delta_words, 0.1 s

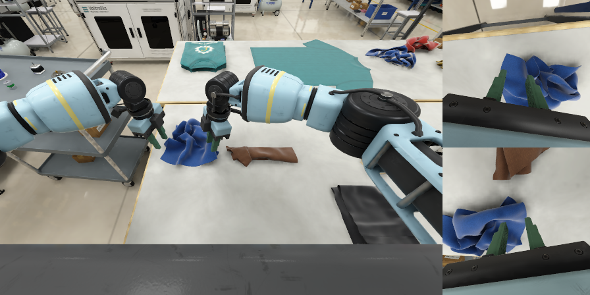R -32 459 375, -17 98 -8, 40 0 -92, 32. L -213 462 391, 14 99 -5, 31 0 95, 36. Base. Head 0 52. Camera 1360, 0 79 62, 100 0 0

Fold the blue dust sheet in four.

R right 0 tipaway 0 L right 0 tipaway 0 close 2 B500500500 E500500
